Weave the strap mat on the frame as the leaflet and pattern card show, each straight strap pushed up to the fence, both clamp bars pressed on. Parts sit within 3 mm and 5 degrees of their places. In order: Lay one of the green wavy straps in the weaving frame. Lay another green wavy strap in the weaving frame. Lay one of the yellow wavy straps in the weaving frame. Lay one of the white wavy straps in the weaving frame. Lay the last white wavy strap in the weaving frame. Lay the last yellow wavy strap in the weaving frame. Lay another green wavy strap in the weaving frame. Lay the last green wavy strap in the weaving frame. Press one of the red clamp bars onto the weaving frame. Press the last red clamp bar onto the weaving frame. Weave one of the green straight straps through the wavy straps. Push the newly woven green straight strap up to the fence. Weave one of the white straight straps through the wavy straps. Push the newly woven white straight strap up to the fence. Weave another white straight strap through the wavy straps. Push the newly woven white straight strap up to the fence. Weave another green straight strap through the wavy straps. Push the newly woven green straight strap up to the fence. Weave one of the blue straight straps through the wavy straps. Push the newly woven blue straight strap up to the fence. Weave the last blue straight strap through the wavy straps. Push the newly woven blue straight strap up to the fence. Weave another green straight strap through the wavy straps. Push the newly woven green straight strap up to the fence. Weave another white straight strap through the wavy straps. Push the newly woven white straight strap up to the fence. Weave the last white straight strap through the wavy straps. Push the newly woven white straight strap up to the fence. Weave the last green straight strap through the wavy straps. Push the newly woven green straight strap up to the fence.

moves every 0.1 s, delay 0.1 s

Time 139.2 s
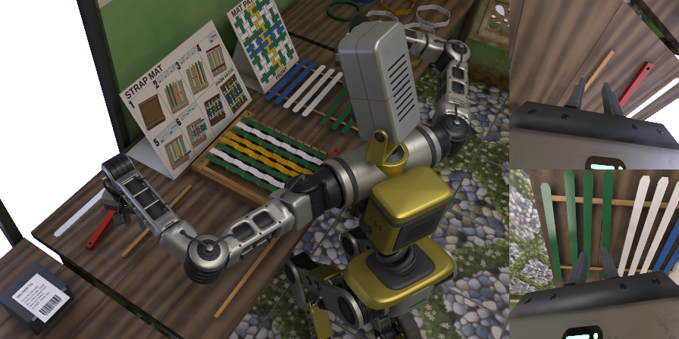C549 R576778581500600499405500531025e645740568 L421780447500600501403500522031e471741398

L472503533500505501500
L471504534500506500500
L471506534500506500500
L474510532500506501500
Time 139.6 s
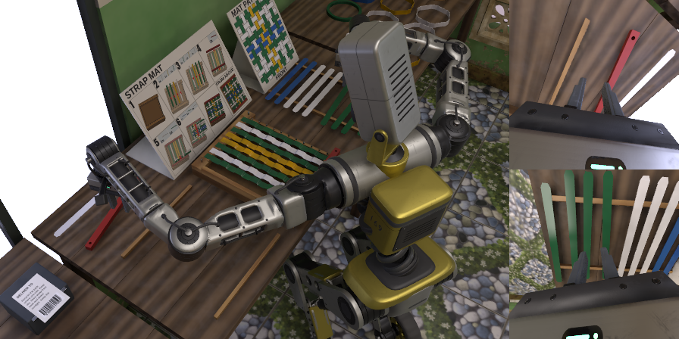C549 R576778581500600499405500531025e645740568 L411781460500600501404500529031e460748416

L483518522
L491525511500502501500
L495525504
L498520501
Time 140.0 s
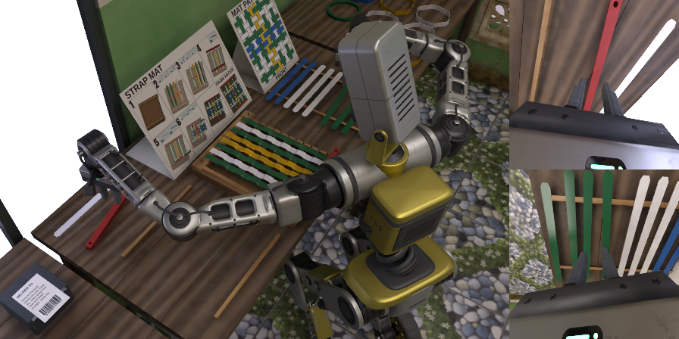C549 R576778581500600499405500531025e645740568 L402788472501600500407501536031e456753429

L500510500500500501500
hold
L500500500
hold
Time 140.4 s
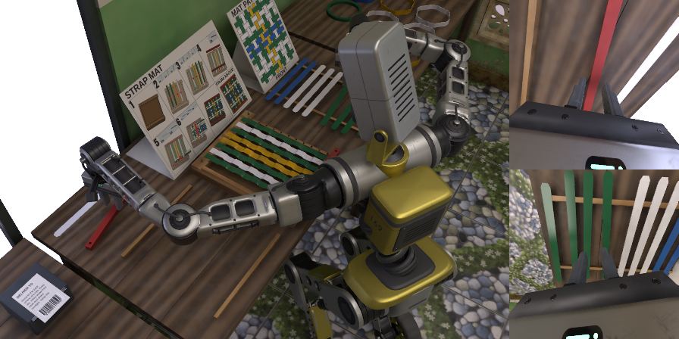C549 R576779581500600499405500531025e645740568 L401794472500600500407500536031e457754428

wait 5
L499502499
L499504499
L500507499
L500509499
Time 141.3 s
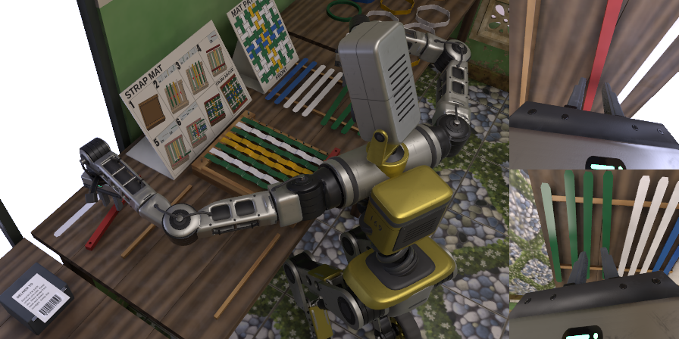C549 R576778581500600499405500531025e645740568 L401794472500600500407500536031e457754428

L500509499
L500508500
L500506500
L500504500
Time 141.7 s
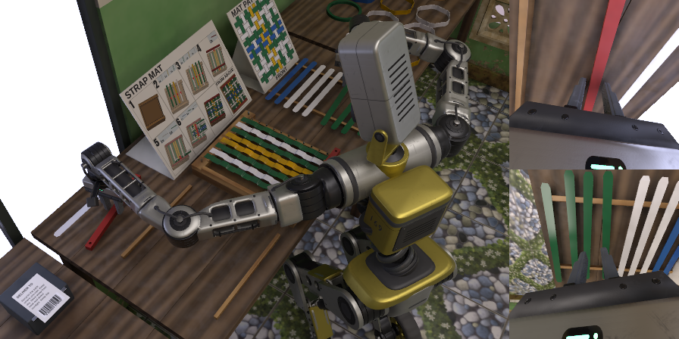C549 R576778581500600499405500531025e645740568 L401798472500600500407500536031e457755427

hold
hold
hold
L500500500500500500469
hold
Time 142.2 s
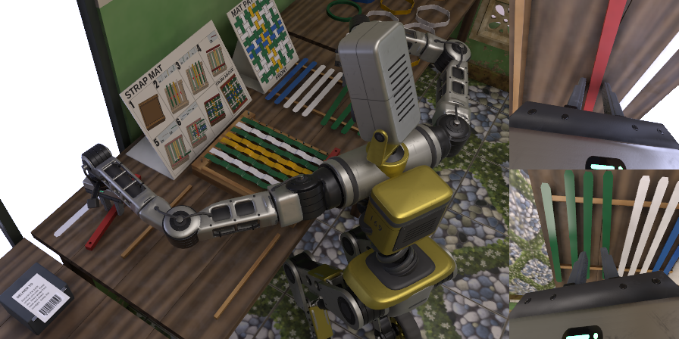C549 R576778581500600499405500531025e645740568 L401799472500600500407500536031e457755427

hold
hold
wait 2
L500492500
L500483500
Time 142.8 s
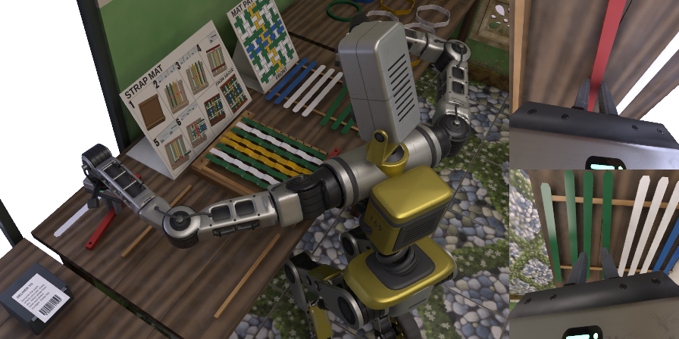C549 R576778581500600499405500531025e645740568 L401799472500600500407500536017e457755427

L502473500e498492503
L505468498500501500500
L516470490500503500500
L527477481500506500500
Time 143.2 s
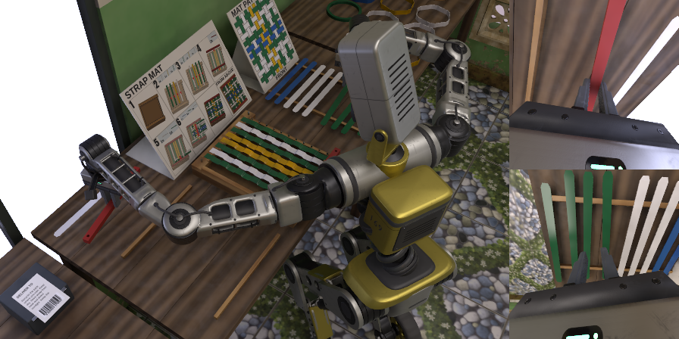C549 R576778581500600499405500531025e645740568 L402789471500600501407500537017e457752428

L535485475500508500500
L539492475500509499500
L544495480500509499500
L548495488500508499500e521486466
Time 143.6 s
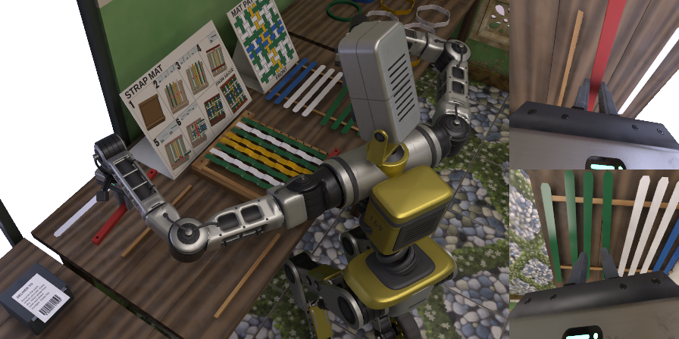C549 R576779581500600499405500531025e645740568 L416782462499600500412499547017e463746410

L546495503500506499500
L540495518500505499500
L533498531
L527500538
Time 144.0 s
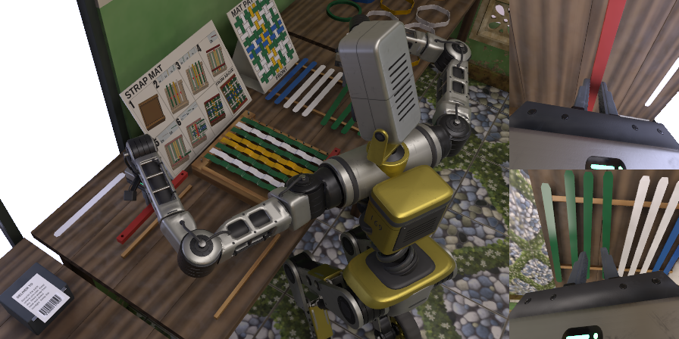C549 R576778581500600499405500531025e645740568 L434779462499600500416499555017e469742401

L525501539
L526500539
L526500541
L525500544
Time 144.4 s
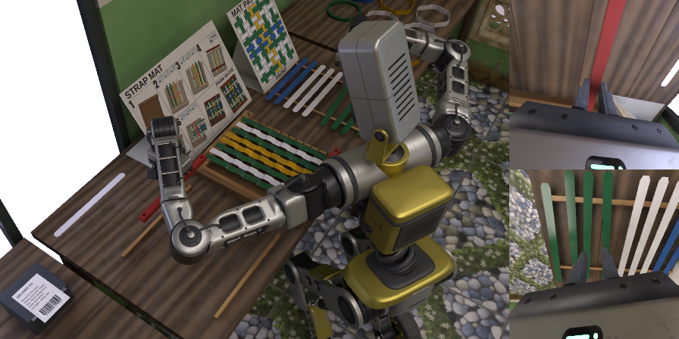C549 R576778581500600499405500531025e645740568 L446779479499600500417500556017e462746412

L524501543
L524501541
L525501541e493508544
L525500542e495498543
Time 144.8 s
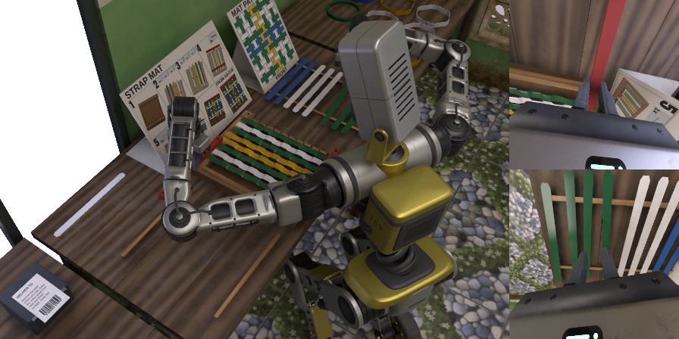C549 R576779581500600499405500531025e645740568 L455780495499600500417500556017e456753431

L524499542e497490540
L524498541e500486539
Re500497500 L523497540e503483537
L522498538e505483534
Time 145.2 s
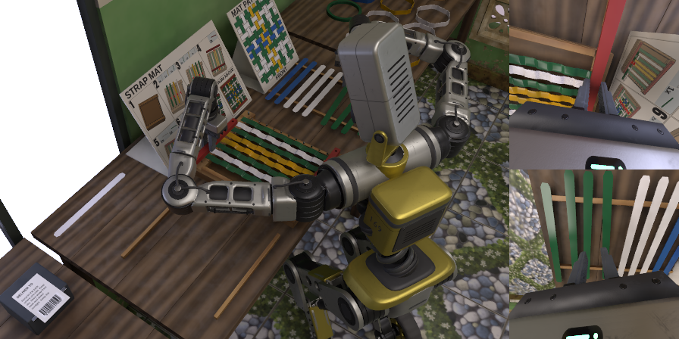C549 R576778581500600499405500531025e645740568 L467779516499600500417500555017e455750450

L520500534e507487533
L517501530e507492528
L511507520
L506512511
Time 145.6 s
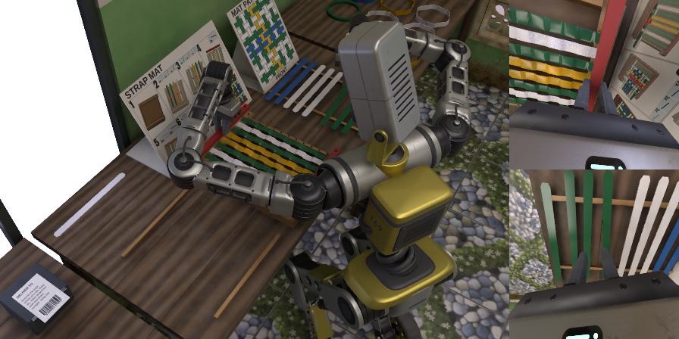C549 R576779581500600499405500531025e645740568 L475779530499600500417500556017e457744464

L502510504
hold
hold
hold
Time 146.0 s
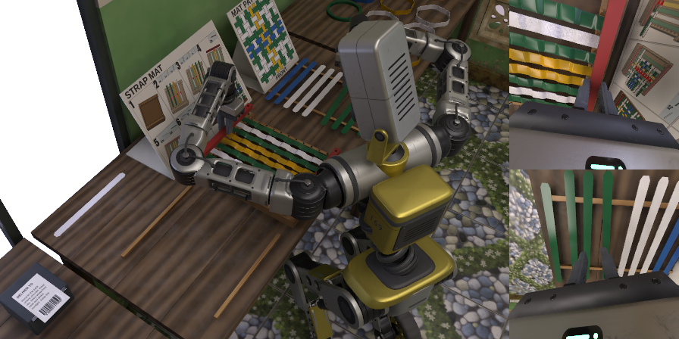C549 R576779581500600499405500531025e645740568 L477783534500600500417499556017e458745467

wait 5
L500501501
L500503501500501500500
L500504501
L501505501
L501505501
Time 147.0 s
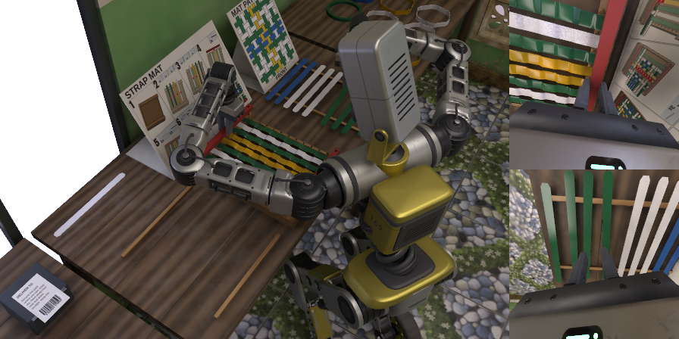C549 R576778581500600499405500531025e645740568 L477784534500600500417500556017e458745467

L500505500
L500504500
L500504500
L500504500
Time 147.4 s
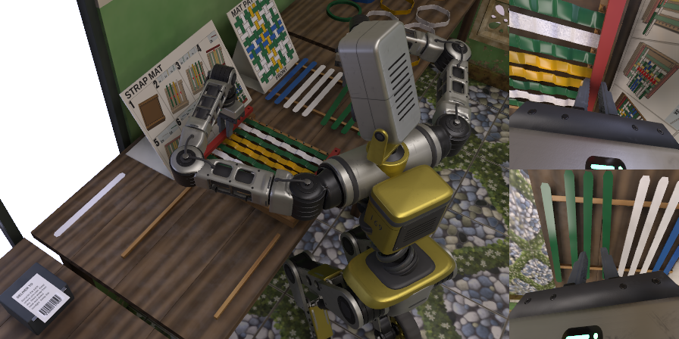C549 R576778581500600499405500531025e645740568 L477786534500600500417499556017e458746467

L499504500
L499503500
L499503500
L500503500
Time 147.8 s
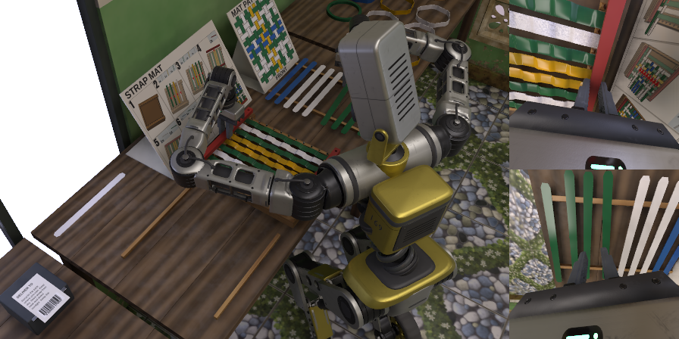C549 R576778581500600499405500531025e645740568 L477787534500600500417500556017e458747467

L500503500
L500504500
L500504500
L500505500
L500506501
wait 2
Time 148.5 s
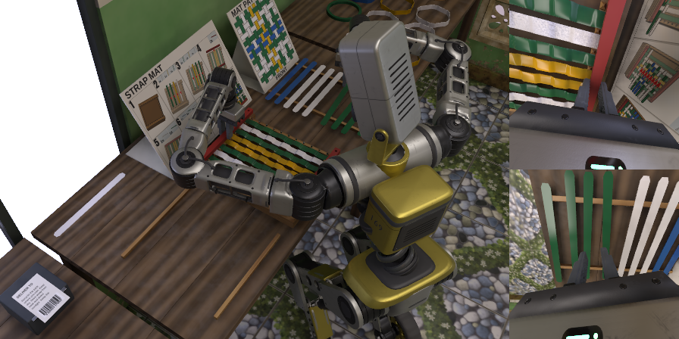C549 R576778581500600499405500531025e645740568 L477788534500600501417499556017e458747466

hold
hold
hold
hold
hold
L500504501
L500502501
L500500500
L500498500
L500497501
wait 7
L500500500
hold
hold
hold
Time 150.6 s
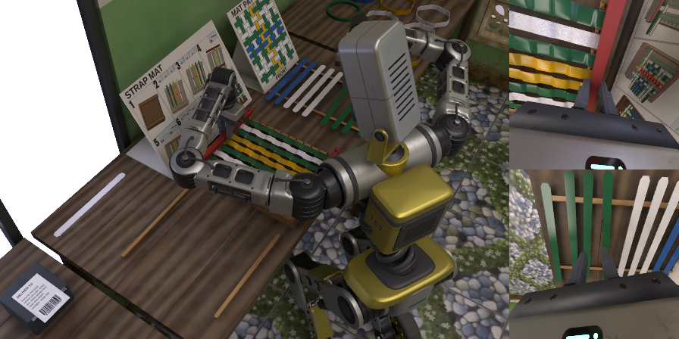C549 R576778581500600499405500531025e645740568 L477788534500600500417500556017e458747466

L500500500500500500515
L500500500500500500511
hold
hold
hold
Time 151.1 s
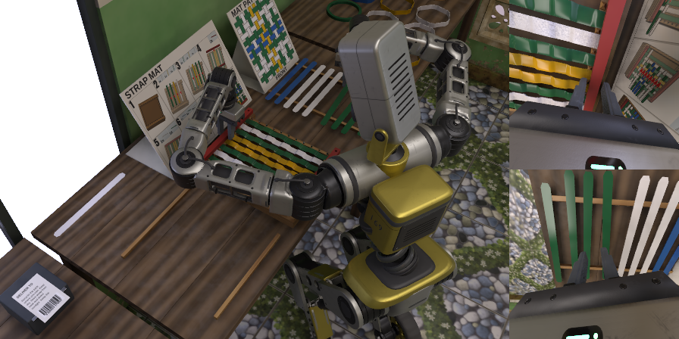C549 R576779581500600499405500531025e645740568 L477788534500600500417500556028e458747466

hold
L499491500
L498482499
L494479492
L489482483
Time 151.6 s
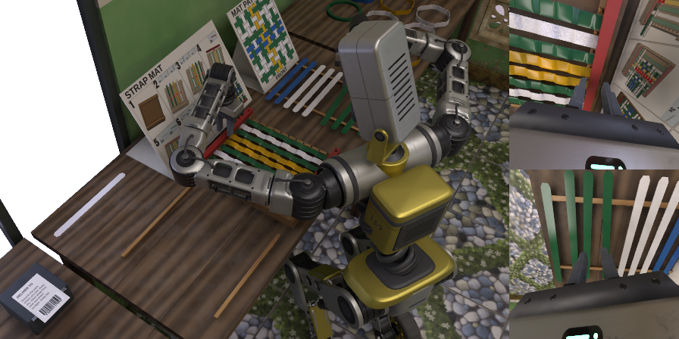C549 R576779581500600499405500531025e645740568 L477783534500600500417500556028e458746467

L482489472
L477497463
L475502460
L475502461
